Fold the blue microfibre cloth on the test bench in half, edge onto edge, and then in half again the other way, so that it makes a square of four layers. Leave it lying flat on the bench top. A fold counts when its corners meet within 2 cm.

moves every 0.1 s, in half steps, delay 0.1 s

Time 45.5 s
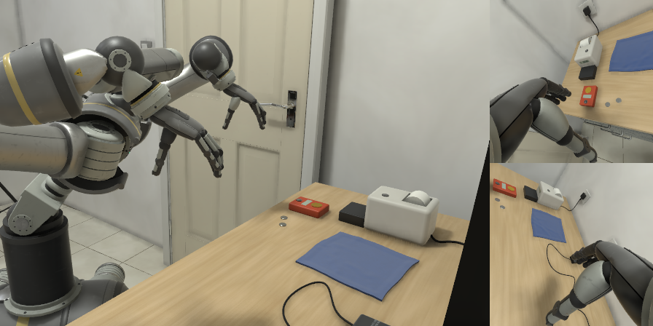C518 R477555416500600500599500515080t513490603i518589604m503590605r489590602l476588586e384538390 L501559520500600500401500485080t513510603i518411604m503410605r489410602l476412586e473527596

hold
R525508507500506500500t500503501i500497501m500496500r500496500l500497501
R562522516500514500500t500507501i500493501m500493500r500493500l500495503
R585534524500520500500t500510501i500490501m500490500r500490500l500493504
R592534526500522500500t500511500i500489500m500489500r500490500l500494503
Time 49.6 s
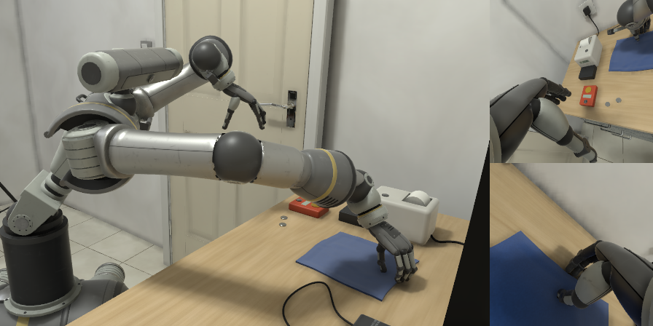C518 R584621446502600498575497434026t512519604i518557605m503560605r490557602l477559592e499553426 L501559520500600500401500485080t513510603i518411604m503410605r489410602l476412586e473527596

Rt501509499r500498500l500498500
Rt501502500i500499500m500499500r500498500l500498500
Rt501504499i500497500m500497500r500497500l500497500
R501506497t503518493i499490497m500493499
R501504497t505531484i499482493m500489497r500498500l500498500
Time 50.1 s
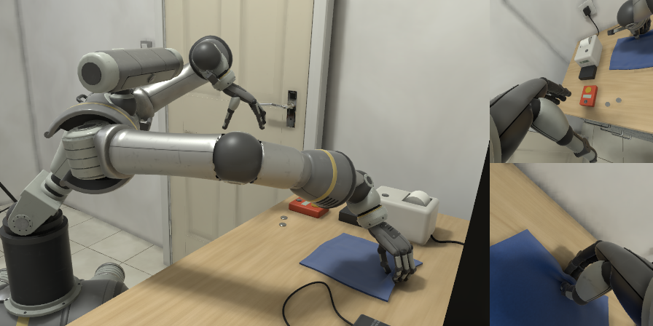C518 R584621446502600498575497434014t513528602i518553604m503557604r490554602l477556592e499553426 L501559520500600500401500485080t513510603i518411604m503410605r489410602l476412586e473527596

Rt505531482i499481492m500489497r500498500l500498500
Ri500480491m500490497r500497500l500497500
Rt505526483i501478490m501492497r500496500l500496500
Rt505526483i502476490m501491497r500496500l500496500
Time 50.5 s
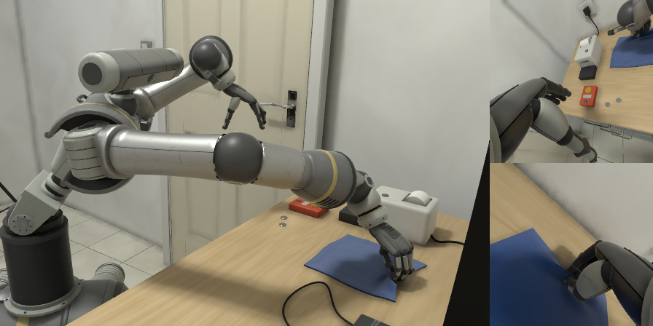C518 R584621446502600498575497434000t513539599i515551604m503550603r490551602l477553592e499553426 L501559520500600500401500485080t513510603i518411604m503410605r489410602l476412586e473527596

Rt505527482r500497500l500496500
R500502500i500475489m500490496r500497500l500497500
R500504500500500500500t505528481i500475488m500489495r500497500l500497500
Ri499474488r500497500
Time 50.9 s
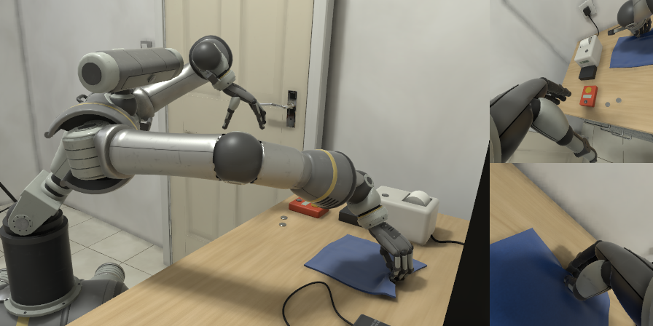C518 R584621446503600498575497433000t514539600i517551605m504549604r490547602l477548592e499553426 L501559520500600500401500485080t513510603i518411604m503410605r489410602l476412586e473527596

hold
Rt505529480m501489495l500499500
Ri499474487m501488495r500498500l500498500
Ri498473487
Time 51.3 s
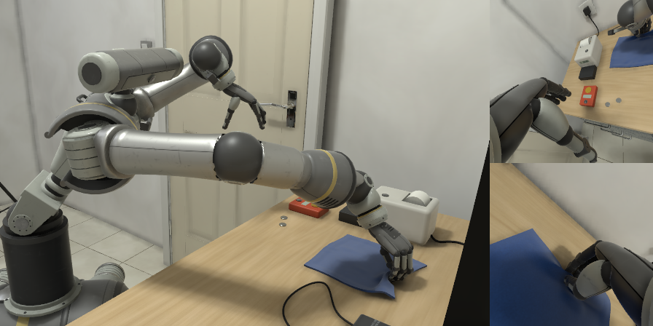C518 R584621445503600498575496433000t513539600i518550606m503549604r490544602l476545592e499553426 L501559520500600500401500485080t513510603i518411604m503410605r489410602l476412586e473527596

Rt506530479
R497500503m502488495
R485482513501498502500i498473486r500499500l500499500
R472464524503498503500t506531478m502487494
R465454528503498503500i497472486r500498500l500499500
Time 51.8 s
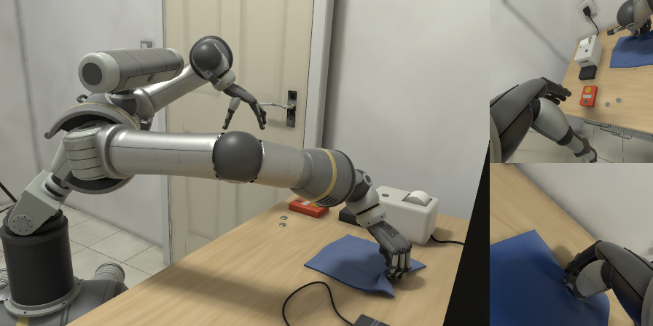C518 R583620447502600498575497434000t514539601i519550606m503548605r490543602l476544592e498552425 L501560520500600500401500485080t513510603i518411604m503410605r489410602l476412586e473527596

R461458529503496503500
R460468532503494503500l500499500
R456478535501494502500m501486493
R454494533501494502500t505532477i497471485
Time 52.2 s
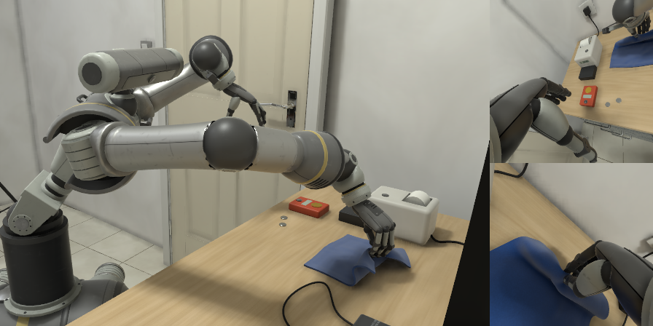C518 R574611453501600500577500436000t514539601i519549606m504548605r490541603l476543592e495545421 L501559520500600500401500485080t513510603i518411604m503410605r489410602l476412586e473527596

R455510531501492502500t505532477
R462526525500494500500i496472485
R471532522500496500500r500499500l501499500
R478530517
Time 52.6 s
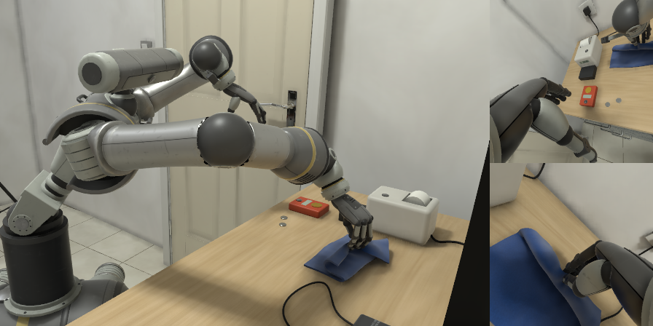C518 R565612460501600500580500440000t515539601i520549607m507548605r490541603l476542592e493544419 L501559520500600500401500485080t513510603i518411604m503410605r489410602l476412586e473527596

R485520513
R494510506
R499504503
hold
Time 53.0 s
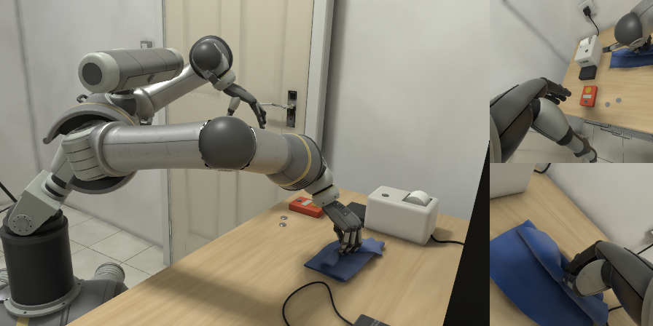C518 R561617463500600500581500441000t515539601i520549607m507548605r490540603l477541592e494545419 L501559520500600500401500485080t513510603i518411604m503410605r489410602l476412586e473527596

hold
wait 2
Rt504532477
Rt502524485i496478490m497490495r499504500l498504501
Rt499502498i498495496m497502498r500510500l498513501
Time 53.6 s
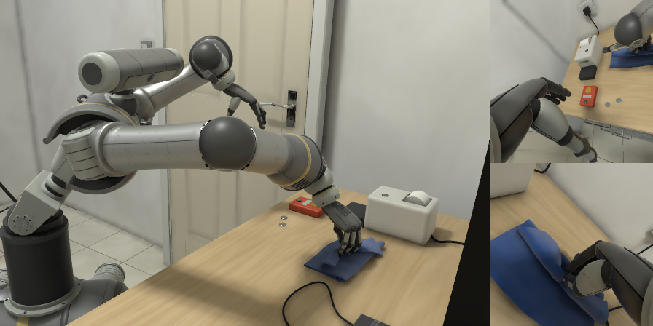C518 R561617463500600500581500441000t515539601i520549607m507548605r490540603l477541592e494545419 L501559520500600500401500485080t513510603i518411604m503410605r489410602l476412586e473527596

Rt498481503i498511499m497513500r499520501l499521500
Rt498476503i498514499m499515500r500520500l501518499
Rt498473503i498514499m499515500r501513499l501512499
Rt499486501i499507500m500506500r501507499l501506499
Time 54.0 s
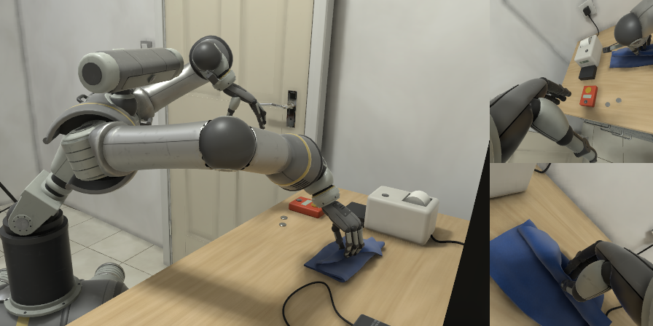C518 R561617463500600500581500441017t513527604i518557606m504558605r489557603l476560592e494545419 L501559520500600500401500485080t513510603i518411604m503410605r489410602l476412586e473527596

Rt500496500
Ri500499500
Rt500502500m500499500
hold
Rt500501500
hold
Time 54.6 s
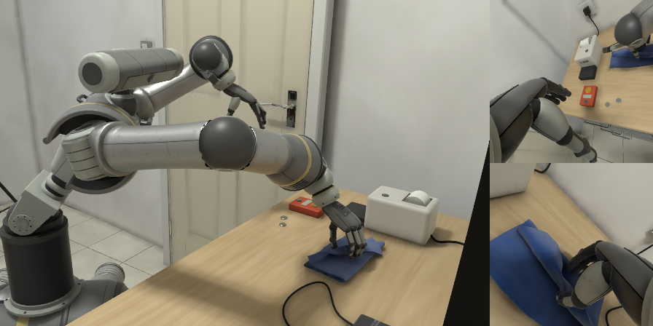C518 R561617463500600500581500441035t513515604i517563605m504563605r490564602l477565591e494545419 L501559520500600500401500485080t513510603i518411604m503410605r489410602l476412586e473527596

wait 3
R498500501
R490502509
R481504519e503506501
R476504522
R474504523
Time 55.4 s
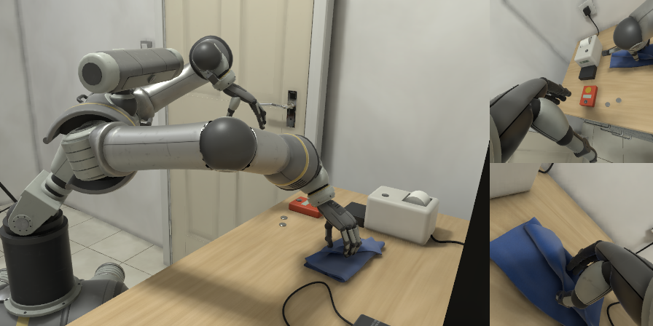C518 R558618466500600500581500441035t513515604i517563605m504563605r490564602l477565591e494545419 L501559520500600500401500485080t513510603i518411604m503410605r489410602l476412586e473527596

R474500525
R474496523
R481468519
R492434515500498500500
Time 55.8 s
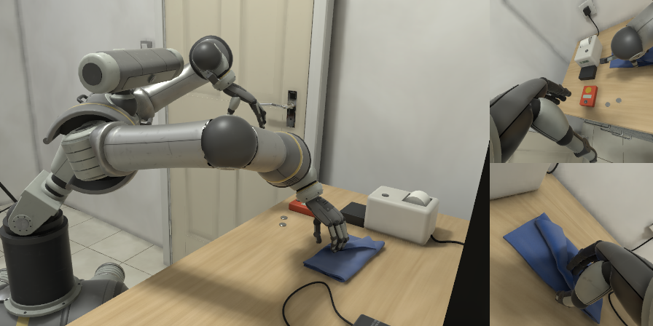C518 R553617471500600500581500441035t513515604i517563605m504563605r490564602l477565591e495545420 L501559520500600500401500485080t513510603i518411604m503410605r489410602l476412586e473527596

R504436511500482500500
R513462508500462500500
R523486505501452502500
R525494505501446502500
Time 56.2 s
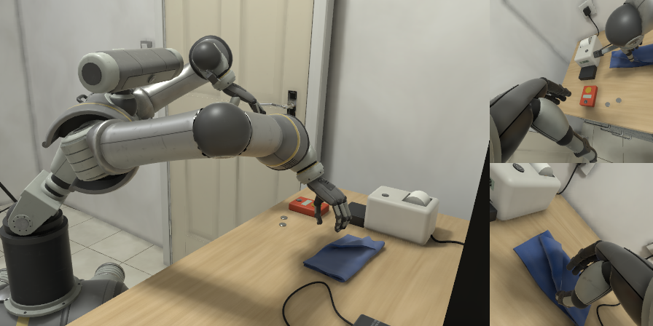C518 R554605473500600500590500457035t513515604i517563605m504563605r490564602l477565591e492539418 L501559520500600500401500485080t513510603i518411604m503410605r489410602l476412586e473527596

R525496507500444500500
R527498506499446498500e492518480
R529502506500446500500
R529502506500444500500
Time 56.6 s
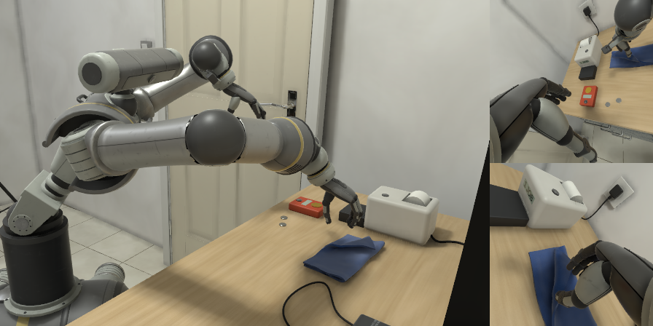C518 R560605474500600500600500498035t513515604i517563605m504563605r490564602l477565591e490541414 L501559520500600500401500485080t513510603i518411604m503410605r489410602l476412586e473527596

R528500508502444499500
R527500506500444500500
R529500506500444500500
R530500508500444500500
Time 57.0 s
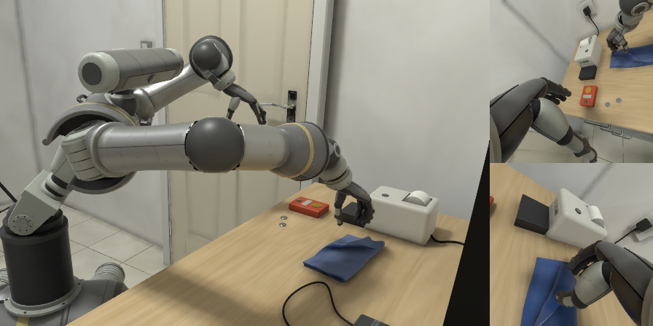C518 R566605476500600500592500540035t513515604i517563605m504563605r490564602l477565591e490544413 L501559520500600500401500485080t513510603i518411604m503410605r489410602l476412586e473527596

R530500508499444498500
R527500506499444498500
R516502505500462500500
hold
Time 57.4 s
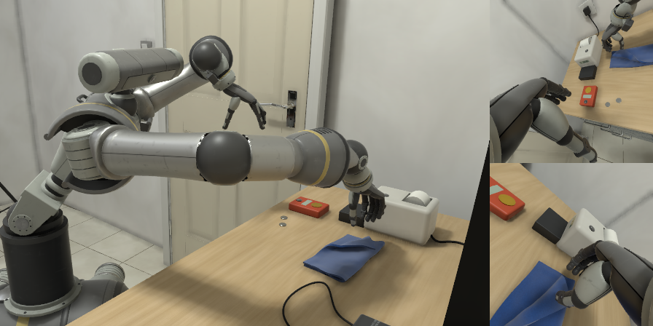C518 R572605478500600500569500573035t513515604i517563605m504563605r490564602l477565591e493550416 L501559520500600500401500485080t513510603i518411604m503410605r489410602l476412586e473527596

R500498500
hold
R499502498500500500500
R487508477
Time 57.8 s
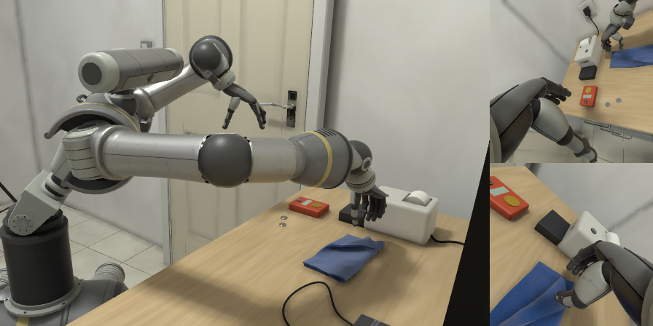C518 R573605478500600500567500575035t513515604i517563605m504563605r490564602l477565591e494551417 L501559520500600500401500485080t513510603i518411604m503410605r489410602l476412586e473527596

R467514449
R456516434e455514437
R456518434
R460522439
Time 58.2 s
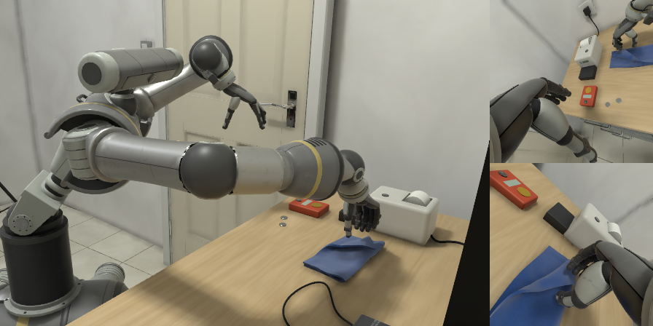C518 R565608467500600500567500575035t513515604i517563605m504563605r490564602l477565591e488553408 L501559520500600500401500485080t513510603i518411604m503410605r489410602l476412586e473527596

R464524446
R474530464
R484536482
R491536492
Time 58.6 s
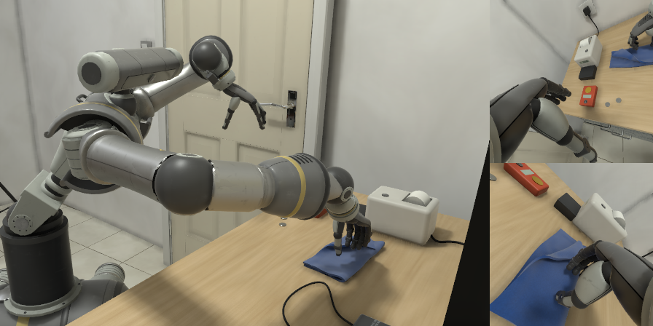C518 R559614457500600500567500575035t513515604i517563605m504563605r490564602l477565591e480556399 L501559520500600500401500485080t513510603i518411604m503410605r489410602l476412586e473527596

R496528495
R504516513
R513506534
R516502545
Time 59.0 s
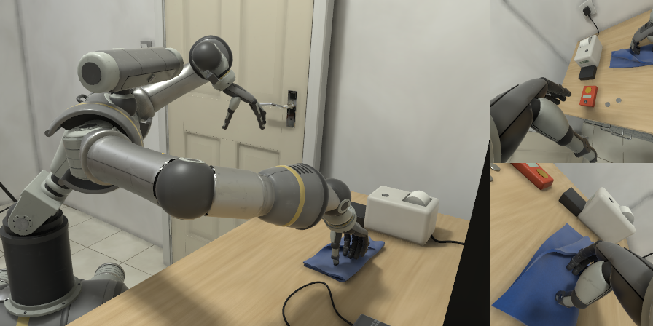C518 R559619458500600500567500575035t513515604i517563605m504563605r490564602l477565591e480557399 L501559520500600500401500485080t513510603i518411604m503410605r489410602l476412586e473527596

R517500547
R517498547
R514498546
R511500547
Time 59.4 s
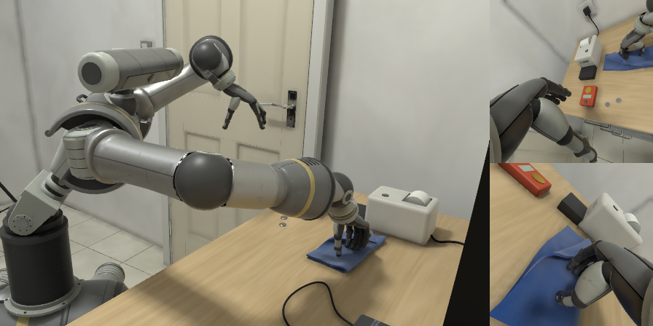C518 R562619469500600500566500575035t513515604i517563605m504563605r490564602l477565591e486556405 L501559520500600500401500485080t513510603i518411604m503410605r489410602l476412586e473527596

R509500548
R509500548
R507500548e519502528
R505500549
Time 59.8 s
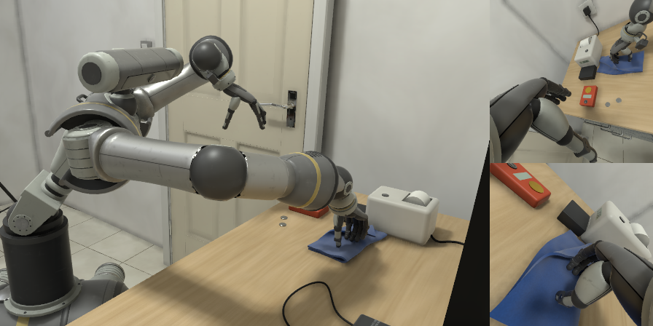C518 R564619479500600500567500575035t513515604i517563605m504563605r490564602l477565591e491555412 L501559520500600500401500485080t513510603i518411604m503410605r489410602l476412586e473527596

R504498547
R504474534
R507448515
R518444490
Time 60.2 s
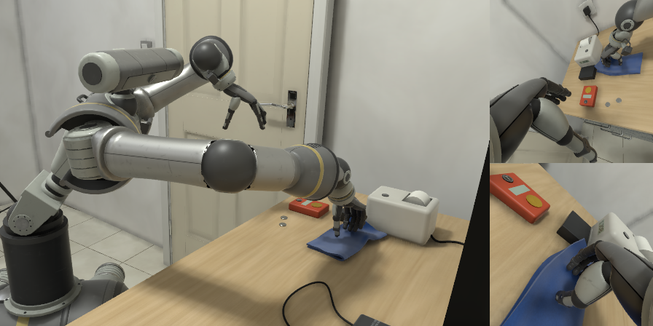C518 R565615488500600500567500575035t513515604i517563605m504563605r490564602l477565591e495554418 L501559520500600500401500485080t513510603i518411604m503410605r489410602l476412586e473527596

R532456469
R537470459
R534478460
R521486474
